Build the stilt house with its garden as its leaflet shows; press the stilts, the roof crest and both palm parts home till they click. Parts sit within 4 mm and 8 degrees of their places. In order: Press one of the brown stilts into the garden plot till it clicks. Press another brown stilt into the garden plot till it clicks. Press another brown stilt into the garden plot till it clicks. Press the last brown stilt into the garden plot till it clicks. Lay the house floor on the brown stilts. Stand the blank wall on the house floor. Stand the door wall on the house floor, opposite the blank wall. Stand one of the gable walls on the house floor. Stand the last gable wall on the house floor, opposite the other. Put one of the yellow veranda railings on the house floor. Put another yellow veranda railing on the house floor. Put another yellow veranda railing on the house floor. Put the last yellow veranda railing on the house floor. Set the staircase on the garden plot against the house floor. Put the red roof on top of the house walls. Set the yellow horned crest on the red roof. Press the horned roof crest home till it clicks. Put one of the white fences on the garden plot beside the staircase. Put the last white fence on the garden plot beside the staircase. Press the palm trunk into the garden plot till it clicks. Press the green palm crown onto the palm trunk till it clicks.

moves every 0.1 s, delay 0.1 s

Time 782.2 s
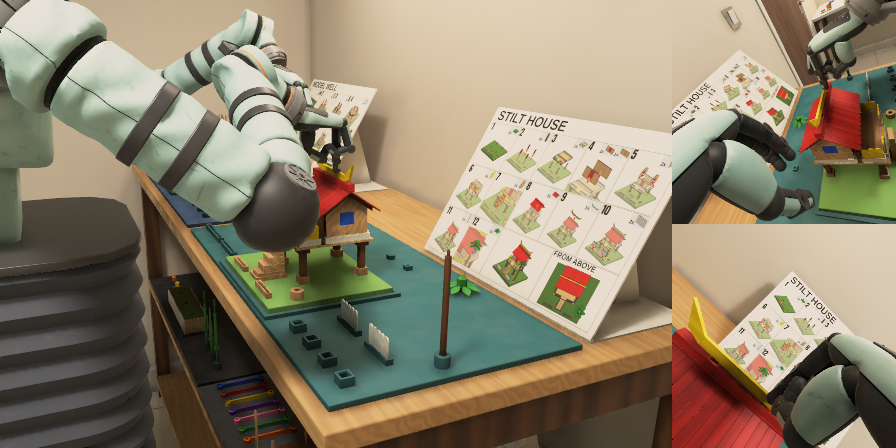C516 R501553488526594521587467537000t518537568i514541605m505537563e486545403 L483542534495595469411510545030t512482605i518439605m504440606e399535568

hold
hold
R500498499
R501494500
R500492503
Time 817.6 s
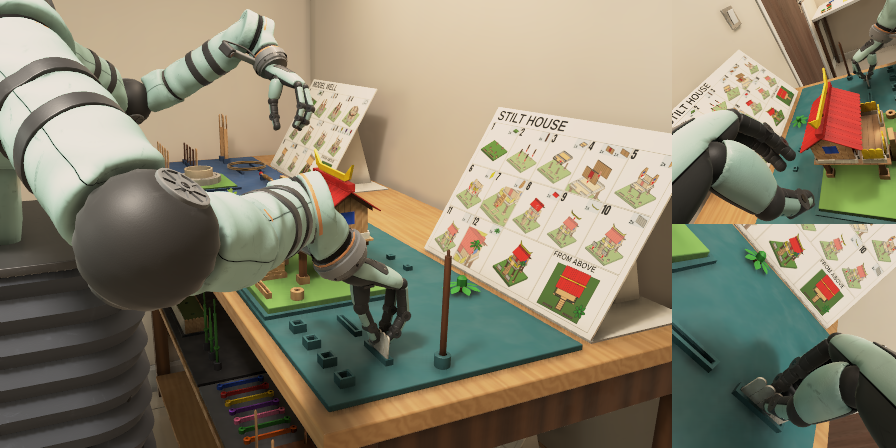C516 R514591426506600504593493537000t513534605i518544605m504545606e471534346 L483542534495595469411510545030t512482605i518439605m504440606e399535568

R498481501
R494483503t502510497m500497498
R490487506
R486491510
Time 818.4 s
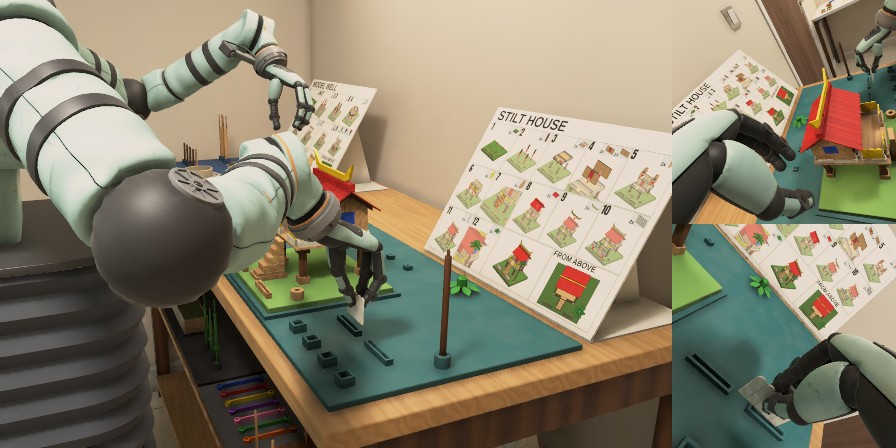C516 R504582434507600504593492537000t513534605i518545606m504545605e472539351 L483542534495595469411510545030t512482605i518439605m504440606e399535568

R469497522e499522522
R470497523500499499500
R470497523501499499500
R470497523501499499500
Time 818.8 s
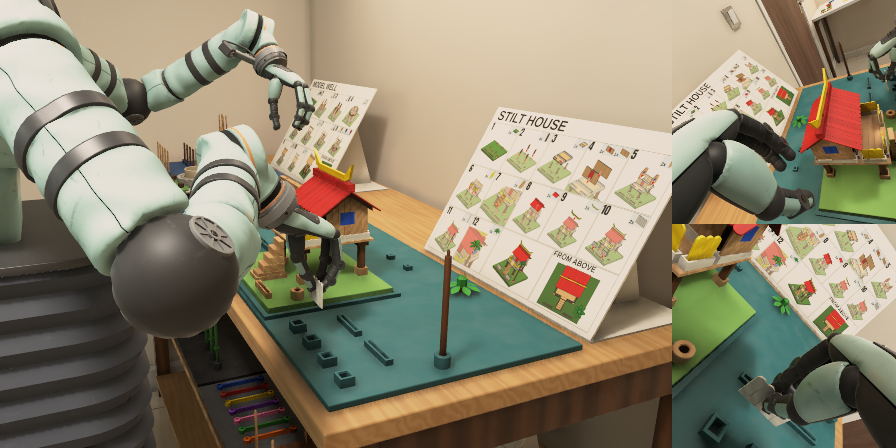C516 R493582443508600505592491537000t513534605i518545606m504545605e471547359 L483542534495595469411510545030t512482605i518439605m504440606e399534568

R472497524
R475498526501500499500e492523533
R479499526501500499500
R484499524501499499500
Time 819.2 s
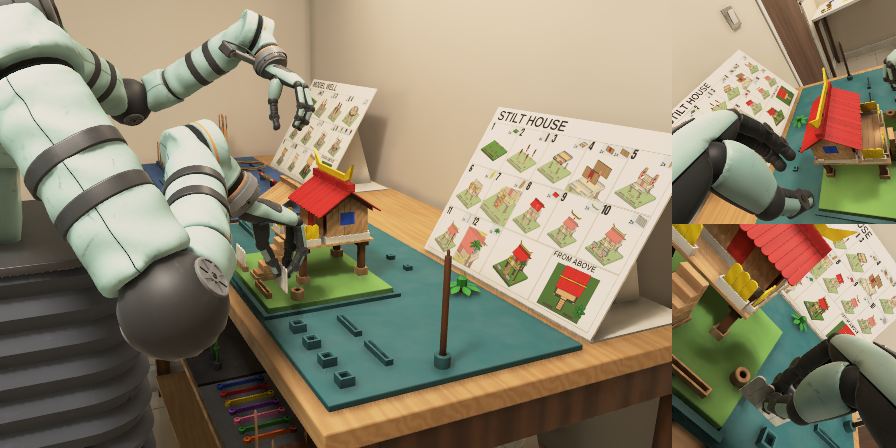C516 R480581456510599507592489537000t514534605i518545606m504545605e466561376 L483542534495595469411510545030t512482605i518439605m504440606e399535568

R488499522501499499500
R490500519
R492502516501500499500e499504517
R494505511
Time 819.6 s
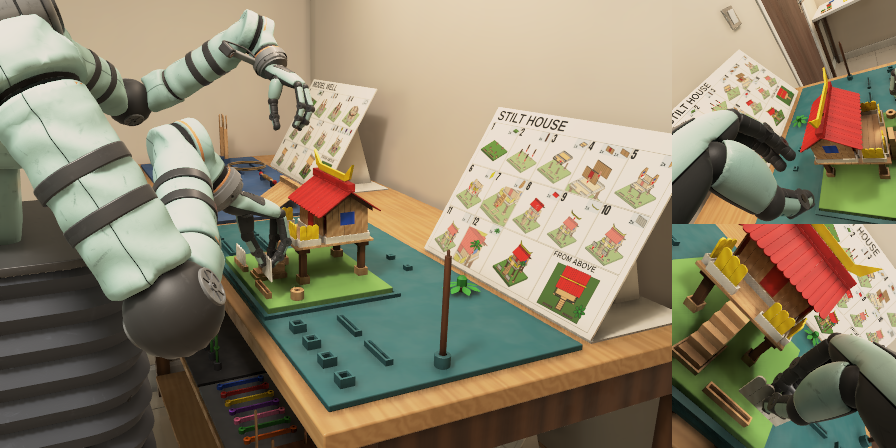C516 R475582466511599507592487538000t514534605i518545606m504545605e464564386 L483542534495595469411510545030t512482605i518439605m504440606e399535568

R496508506
R499507502
R500505500
hold
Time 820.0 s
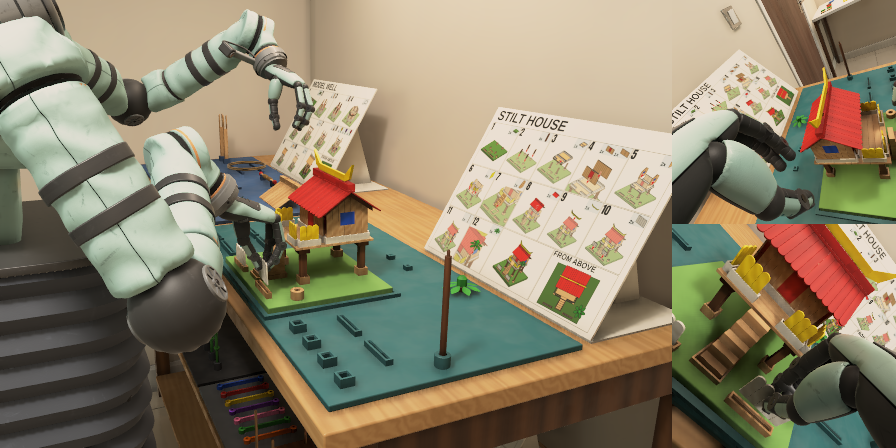C516 R474585469511599508592487538000t514534605i518545606m504545605e464564387 L483542534495595469411510545030t512482605i518439605m504440606e399535569

hold
hold
R499500498501498501500
R500501497501496502500
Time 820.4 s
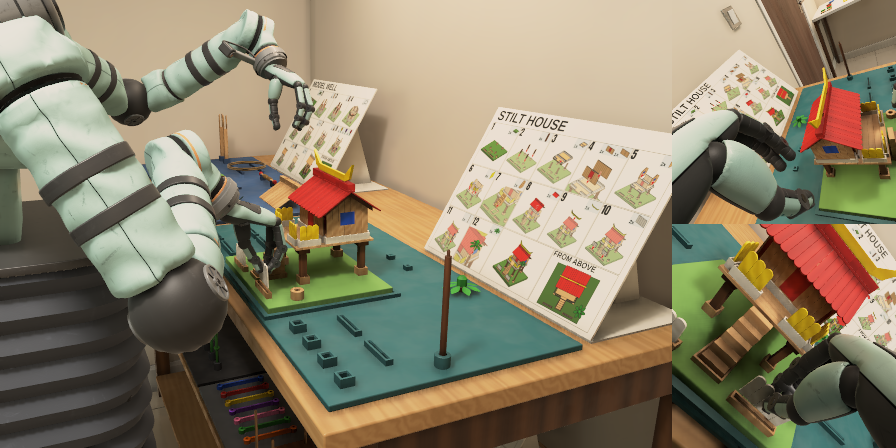C516 R474586469511599508591487538000t514534605i518545606m504545605e465564386 L483542534495595469411510545030t512482605i518439605m504440606e399535569

R500500497501496503500
R500499497502497503500
R500499498501498502500
hold
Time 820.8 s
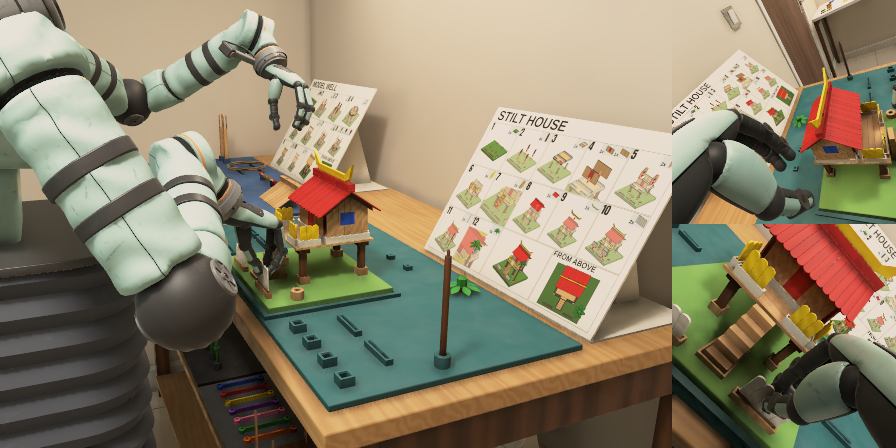C516 R474586468507599510590489543000t514534605i518545606m504545605e467562383 L483542534495595469411510545030t512482605i518439605m504440606e399535569

hold
hold
R499500499
hold
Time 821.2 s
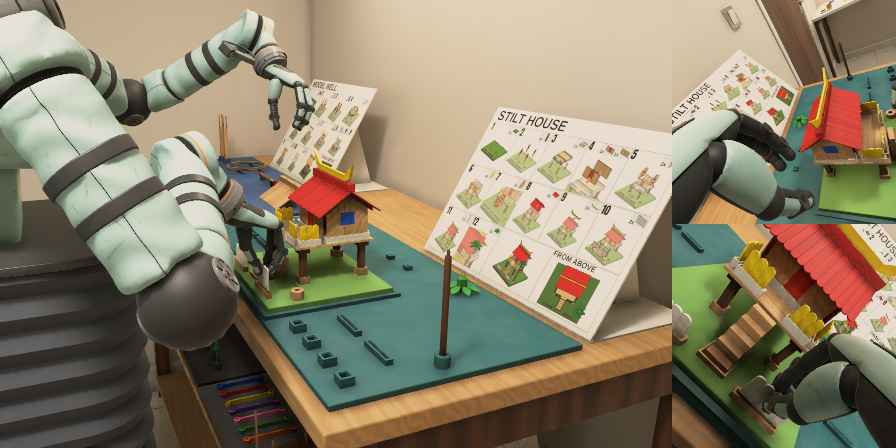C516 R474587468506599510590490543000t514534605i518545606m504545605e467562383 L483542534495595469411510545030t512482605i518439605m504440606e399535569

R500500499
R500500499
R499501499
hold
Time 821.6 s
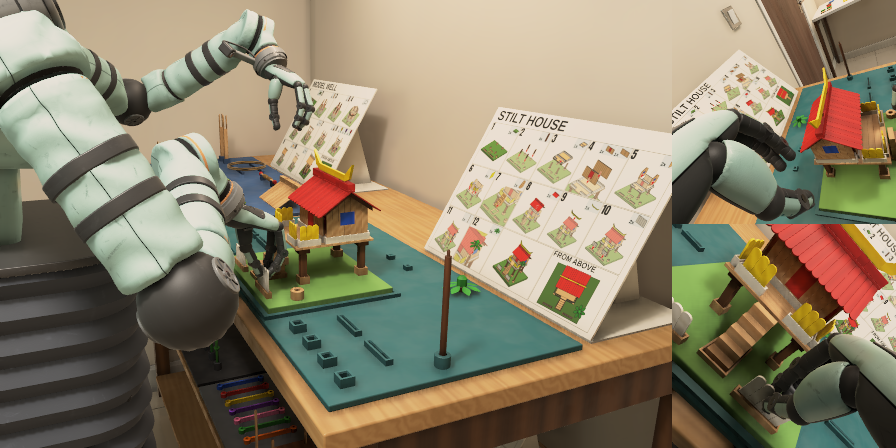C516 R474587468506599511590490543000t514534605i518545606m504545605e467562383 L483542534495595469411510545030t512482605i518439605m504440606e399535569

Rm499498500
hold
hold
hold
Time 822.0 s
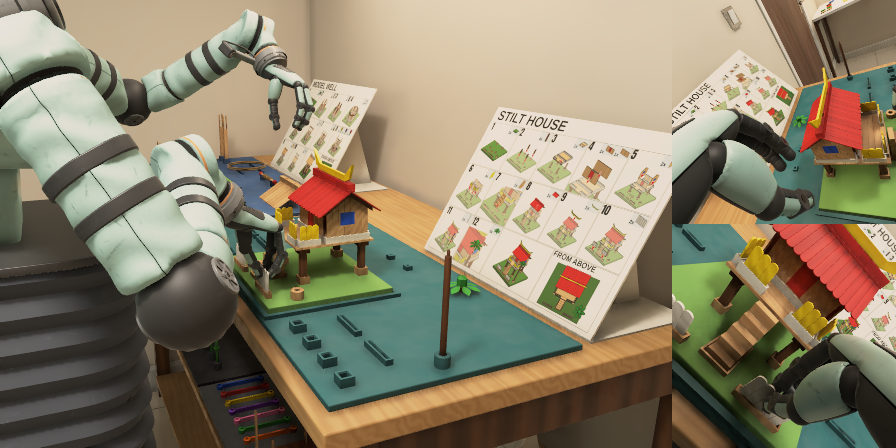C516 R474587468506599510590490543000t514535605i518545606m503545606e467562383 L483542534495595469411510545030t512482605i518439605m504440606e399535569

hold
R500499499
hold
hold
R499499499499500498500
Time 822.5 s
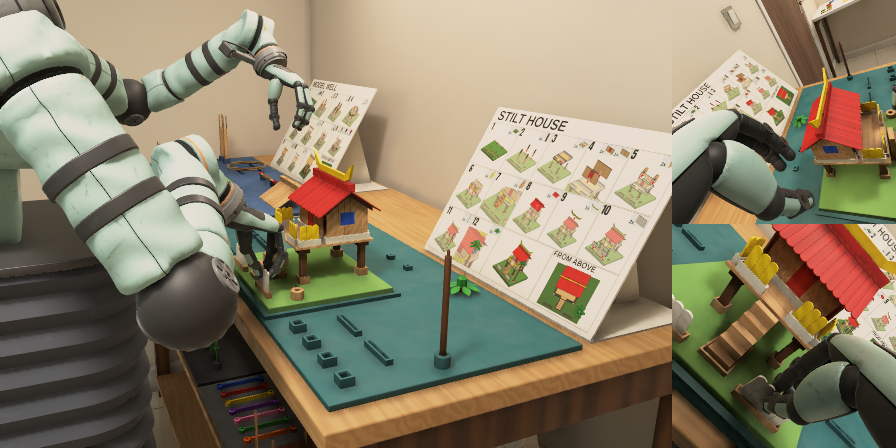C516 R474588468506599510590490543000t514535605i518545606m503545606e467562383 L483542534495595469411510545030t512482605i518439605m504440606e399535569

R499499500498500496500e501500506
R499500500498500497500
R500501500t500509496m501497498
R499501499
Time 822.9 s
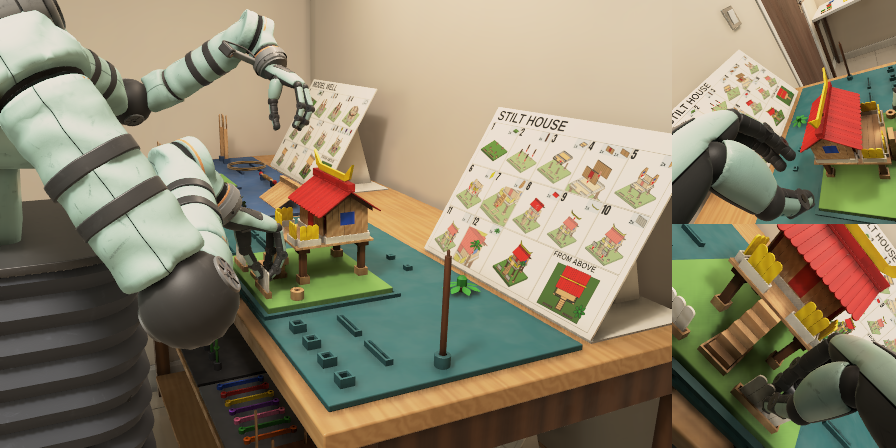C516 R474588468510599508589488544000t514535605i518545606m503545606e467562384 L483542534495595469411510545030t512482605i518439605m504440606e399535569

R499501499
hold
R500500499
hold
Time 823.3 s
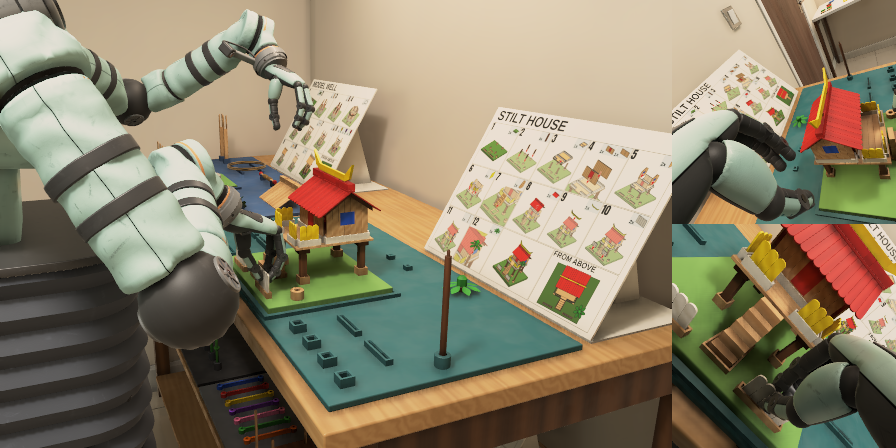C516 R474589468510599508589488544000t513534604i518545606m504545605e467562384 L483542534495595469411510545030t512482605i518439605m504440606e399535569

R499499499
hold
hold
Rt500507498i500495498m500498499
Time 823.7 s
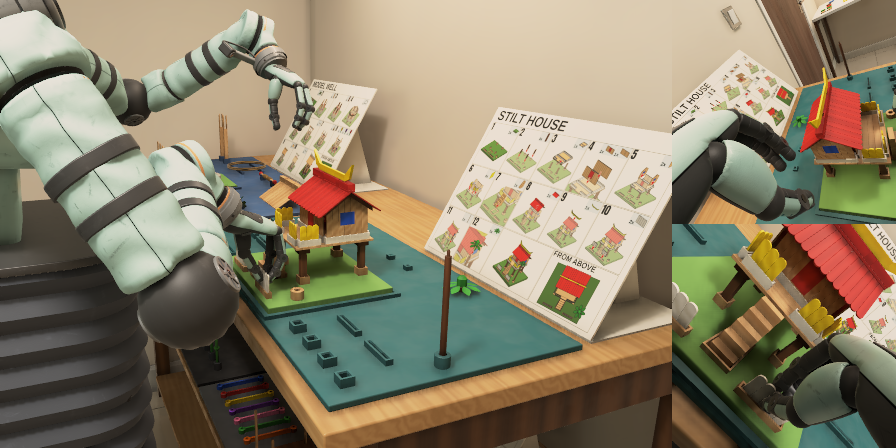C516 R474589468510599508589488544000t513534604i518545606m504545605e467562384 L483542534495595469411510545030t512482605i518439605m504440606e399535569

Rt500502500i500498500m500499500
Rt500499500i500501500m500501500
Ri500501500m500501500
Rt500499499i500502499m500502499
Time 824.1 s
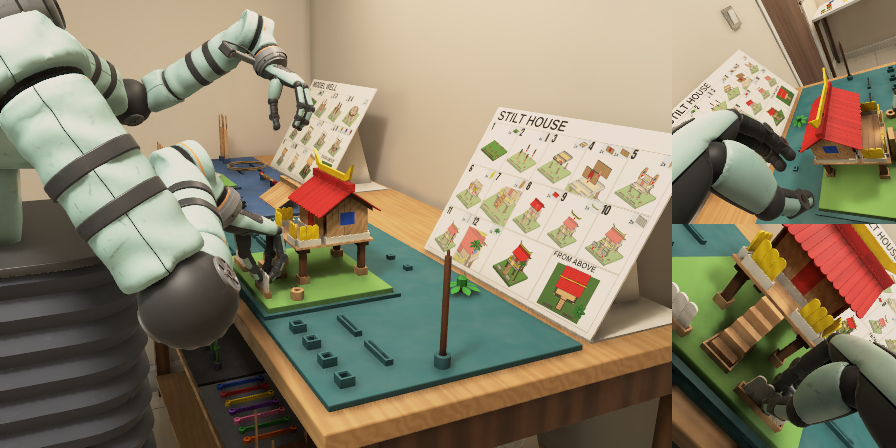C516 R474589468510599508589488544000t513533605i518546606m504546606e467562384 L483542534495595469411510545030t512482605i518439605m504440606e399535569

Rt500498500i500503500m500503500
Rt500494500i500507500m500506500
Ri500505500
hold
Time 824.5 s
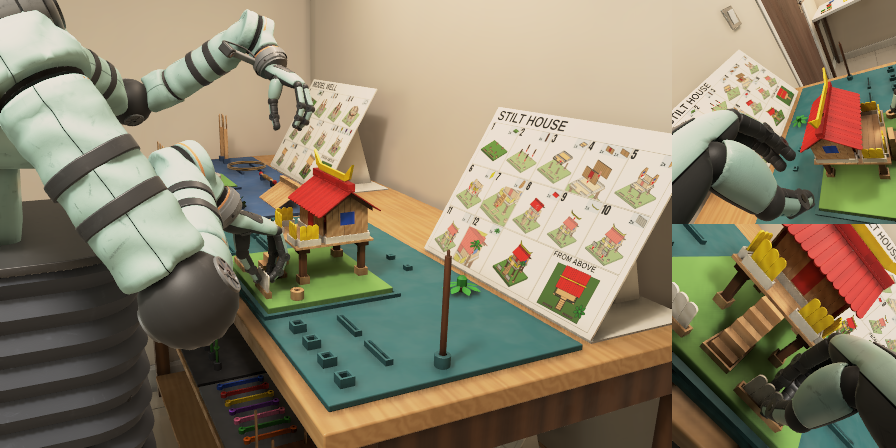C516 R474589468510599508589488544008t513529604i518550606m503550605e467562384 L483542534495595469411510545030t512482605i518439605m504440606e399535569

Rt499498500
hold
R499494499
R499489499
R500484498
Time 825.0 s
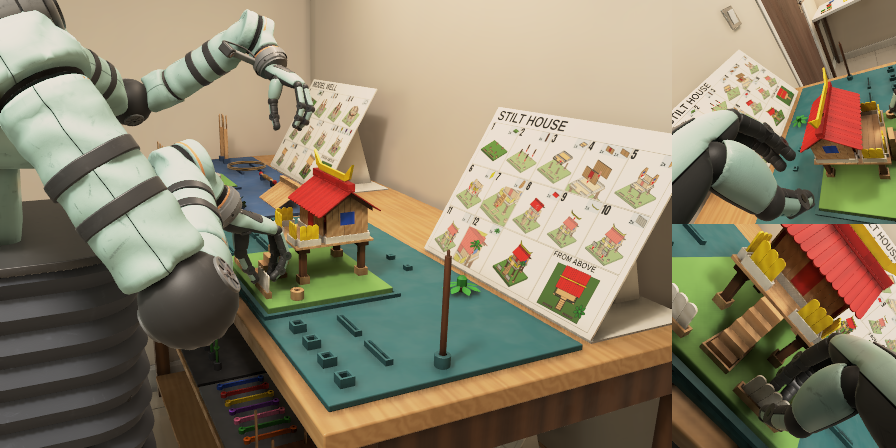C516 R474588468510599508589488544012t513527604i518552606m503552605e467562384 L483542534495595469411510545030t512482605i518439605m504440606e399535569

R501482496
R504485492e503497496
R507489486
R512492480
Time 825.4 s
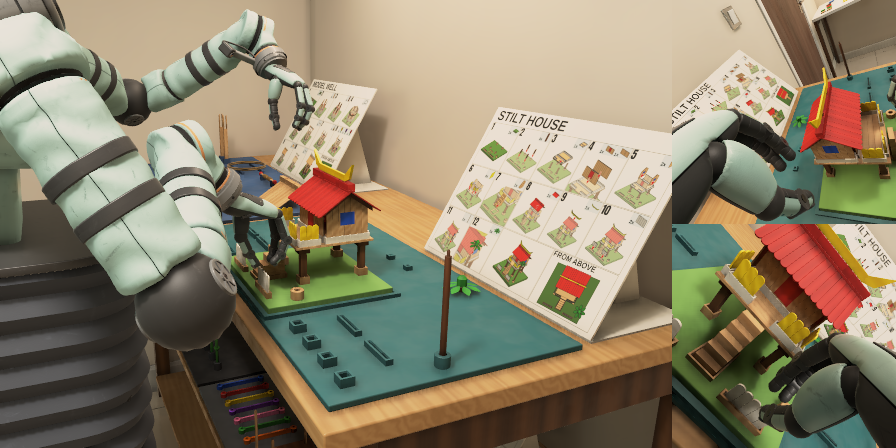C516 R476581466510599508589488544012t513527604i518552606m503552605e468561382 L483542534495595469411510545030t512482605i518439605m504440606e399535568

R516494475e510485473
R519492472500501500500
R522489471t500499500i500501500m500501500e512477468
R525486474499501501500
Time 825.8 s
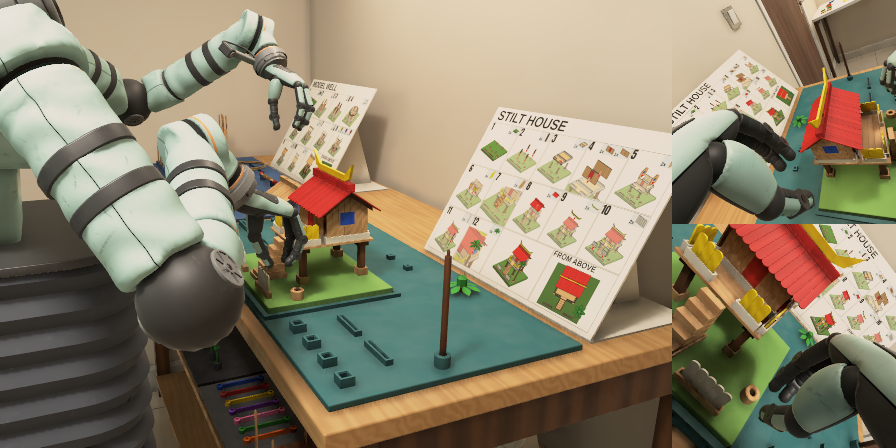C516 R482579456510599508589488543012t513527604i518552606m503552605e470556372 L483542534495595469411510545030t512482605i518439605m504440606e399535568

R527484478t500498500i500502500m500502500
R528483480t500497500i500502500m500503500
R528483480499501500500i500502500
R528482480499502501500t500497500i500504500m500503500e508470480
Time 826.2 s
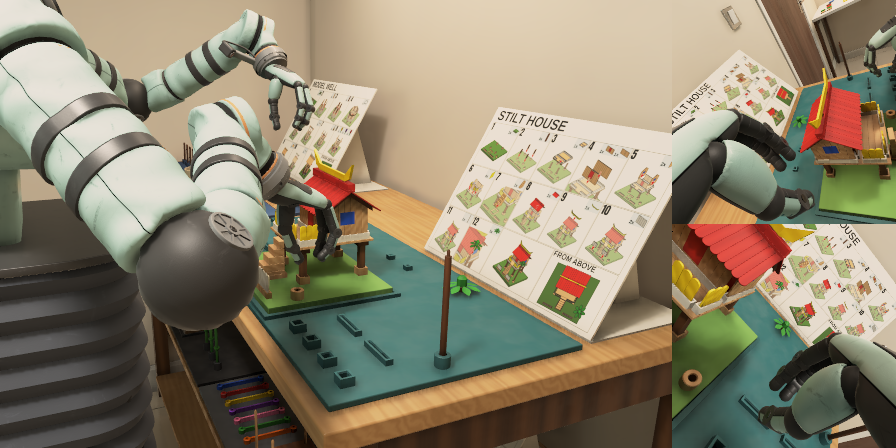C516 R495572445509599507590489542017t512524604i518554605m503555605e476542358 L483542534495595469411510545030t512482605i518439605m504440606e399535569

R529481480i500502500
R529481480t500496500i500504500m500504500
R528482480499501501500t500498500i500502500m500502500
R529483480t500495500i500505500m500504500
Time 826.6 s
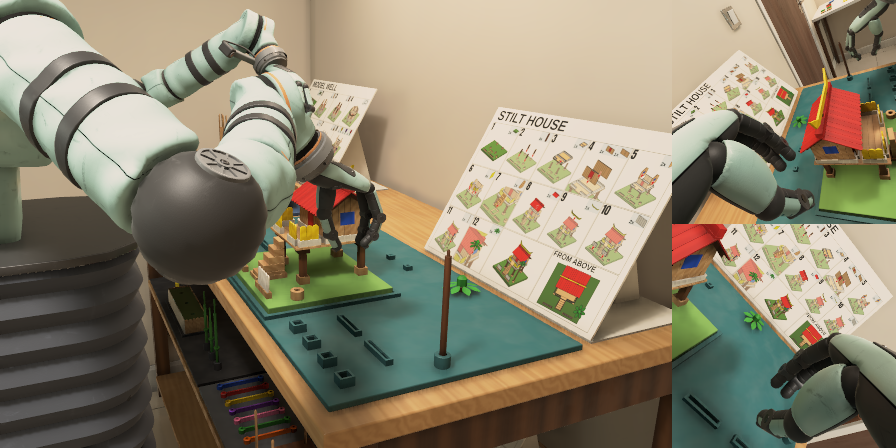C516 R508564436507600506591491541024t512521604i518558606m503558606e478529350 L483542534495595469411510545030t512482605i518439605m504440606e399534568

R529484481499501500500t500498500i500502500m500502500
R527487480500501500500t500495500i500505500m500505500
R526491480500501500500t501498500i500501500m500502500
R525496481499501500500t501495500i500505500m500505500
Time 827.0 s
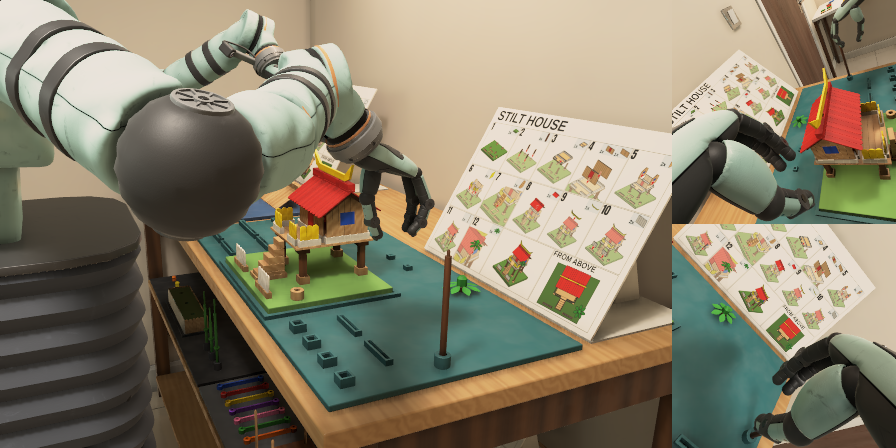C516 R519559428506600505591492540031t512518604i518562606m503561606e477522346 L483542534495595469411510545030t512482605i518439605m504440606e399534568

R523499483t500498500i500502500m500502500
R519500486500501500500t500495500i500505500m500505500
R515502489
R510507492
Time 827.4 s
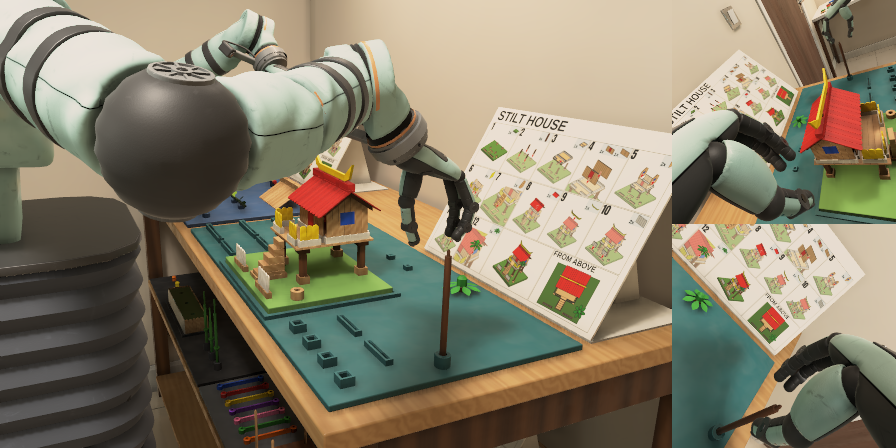C516 R530558421505600505592493539039t513514604i518566606m503566606e476519343 L483542534495595469411510545030t512482605i518439605m504440606e399534568

R505511495
R501513498
R500513499
R499509500
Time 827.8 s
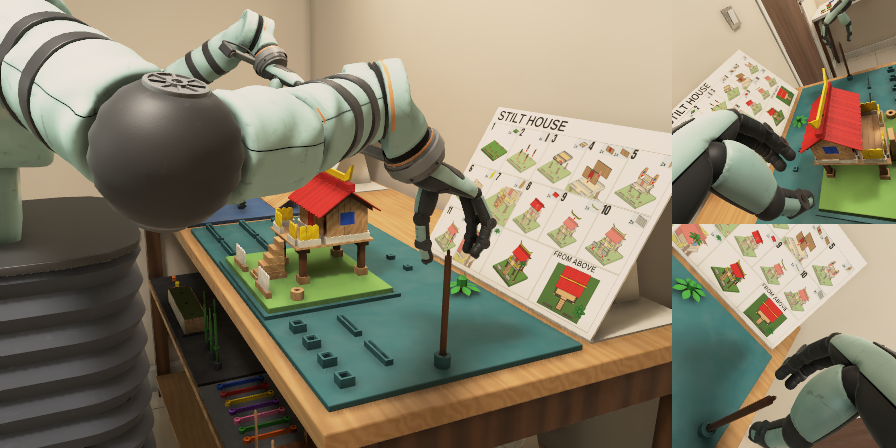C516 R533563419506600504592493539044t513511604i518568606m503568606e475521343 L483542534495595469411510545030t512482605i518439605m504440606e399534568

R498506500
hold
hold
hold
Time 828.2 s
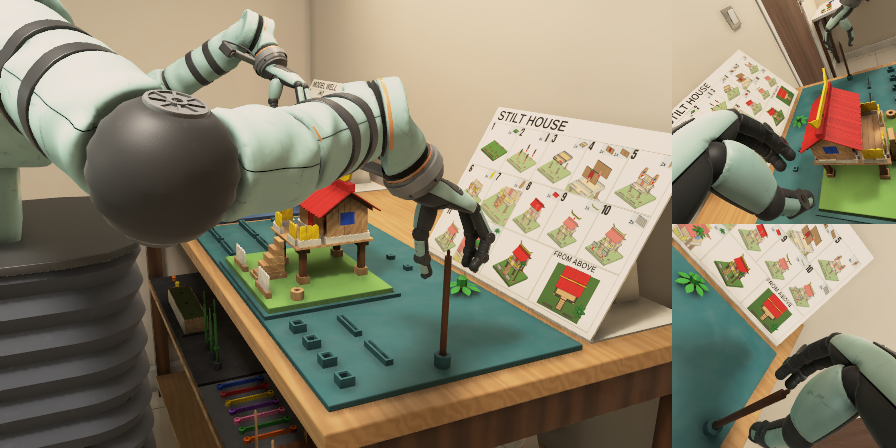C516 R533567419506600505592493539044t513511604i518568606m503568606e475523343 L483542534495595469411510545030t512482605i518439605m504440606e399534568

hold
hold
R499498501
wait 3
Rt500499500i500501500
Rt500494501i500506501m500503500
Rt500487501i501512501m501510501
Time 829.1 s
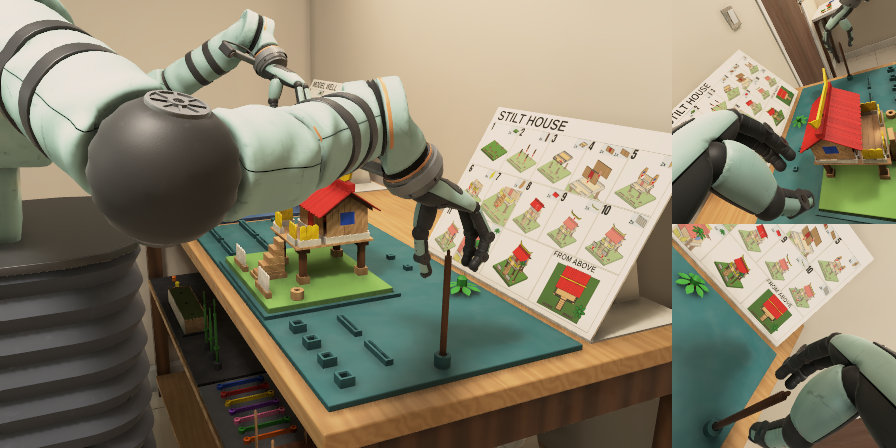C516 R533567419506600505592493539045t513510604i518569606m503569606e475523343 L483542534495595469411510545030t512482605i518439605m504440606e399534568

Rt500483499i502517499m502517500
Rt500485498i502514498m502517499
hold
hold
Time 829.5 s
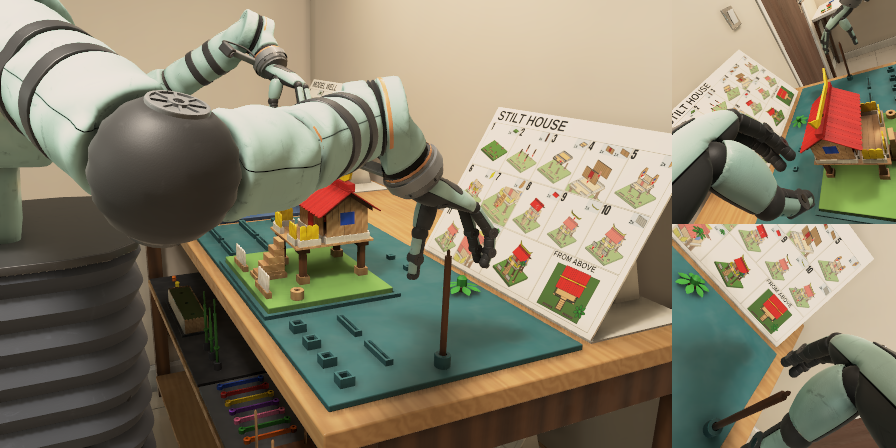C516 R533567419506600505592493539080t512492604i520587605m505586606e475523343 L483542534495595469411510545030t512482605i518439605m504440606e399534568

Rm500502500
hold
Rt500509501i500495501m500494500
Rt500511501i500489501m500488500
Rt500512501i500489500m500488500
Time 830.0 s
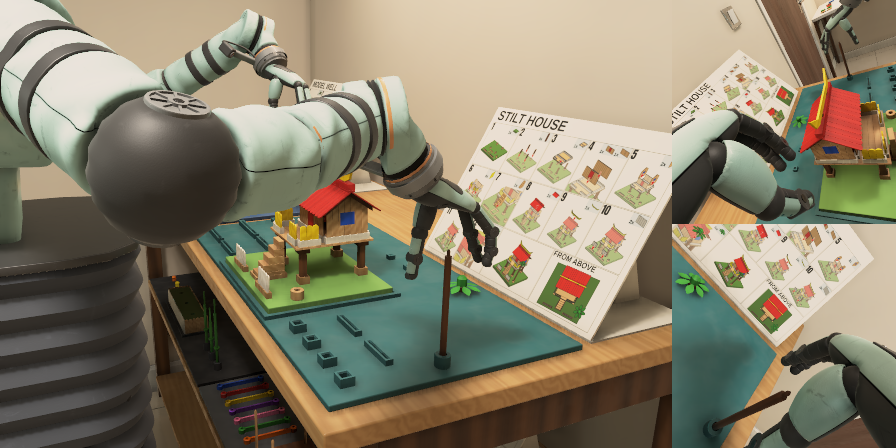C516 R533567419506600505592493539073t513497604i520582606m505583605e475523343 L483542534495595469411510545030t512482605i518439605m504440606e399534568

Rt500512500i500493499m500488500
Rt500512500i500492499m500488500
Rt500511500i500489500m500488500
Rt500512500i500488500m500488500
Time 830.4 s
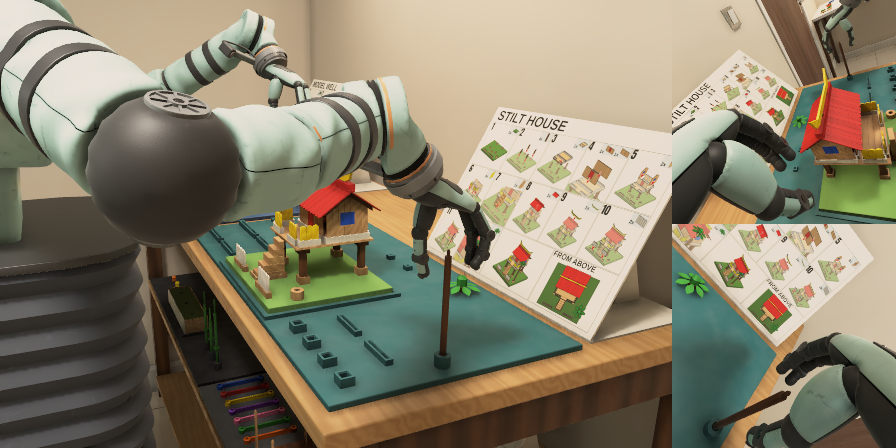C516 R533567419506600505592493539045t513511605i520570605m505568605e475523343 L483542534495595469411510545030t512482605i518439605m504440606e399534568

Rt500510500i500488500m500489500
Rt500508500i500495500m500495500
Rt500503500i500494500m500496500
Ri500498500
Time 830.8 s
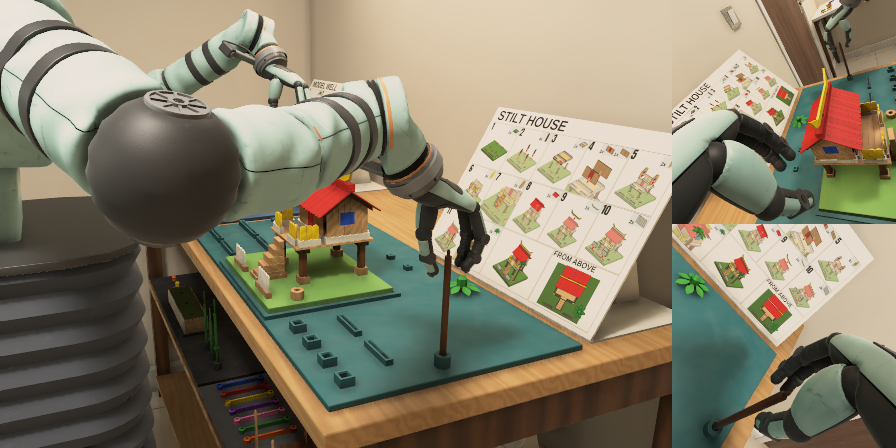C516 R533567419506600505592493539025t513521605i520559606m505558605e475523343 L483542534495595469411510545030t512482605i518439605m504440606e399534568

Rt501505499i500496499m500495499
Rt500501500i500499500m500499500
hold
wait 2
Rt500502500i500499500m500499500
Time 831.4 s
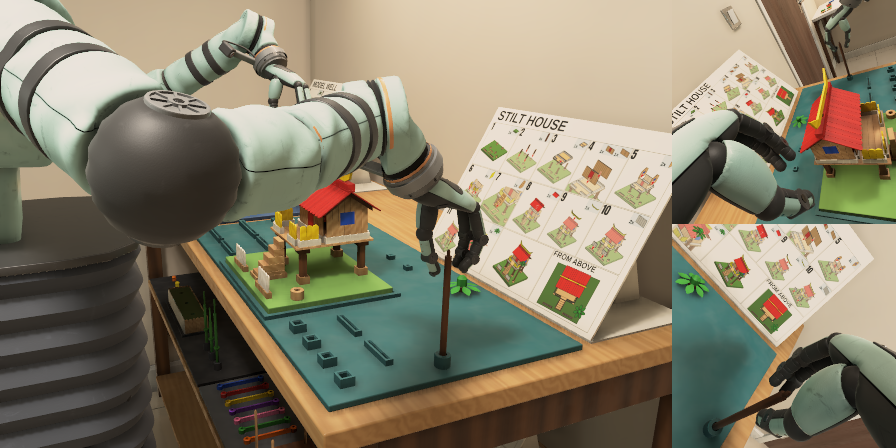C516 R533567419506600505592493539021t513522605i520557606m505556605e475523343 L483542534495595469411510545030t512482605i518439605m504440606e399534568

Rt500506498i500497499m500497499
Rt500502500i500499500m500499500
Rt500504499i500497499m500498499
Rt500505499i500497499m500498499
Rt500499500i499500500m500499500
Rt500502500i500499500m500499500
